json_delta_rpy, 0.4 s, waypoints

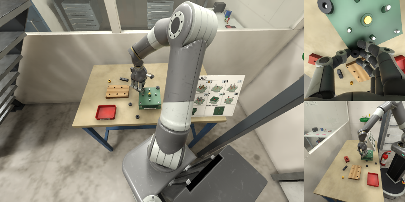R 528 -173 125, 0 0 -100, -42 91 0, 23, tips 0 -22 176, 30 16 176, 0 24 178, -30 16 176. Base. Head -36 55. Camera -2 113 795, 46 -34 -82, -59 -81 0

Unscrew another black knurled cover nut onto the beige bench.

{"arm": {"position": {"x": 0.1, "y": 1.5, "z": 0.0}, "rotation": {"roll": 0.0, "pitch": 0.0, "yaw": 10.7}, "grip": 0.18, "thumb": {"thumb_x": 0.0, "thumb_y": -3.3, "thumb_z": 0.3}, "index": {"index_x": 0.0, "index_y": 3.0, "index_z": 0.0}, "middle": {"middle_x": 0.0, "middle_y": 2.8, "middle_z": 0.1}, "ring": {"ring_x": 0.0, "ring_y": 3.0, "ring_z": 0.0}}, "base": {"forward": 0.2, "left": 0.0, "turn_left": -0.1}}
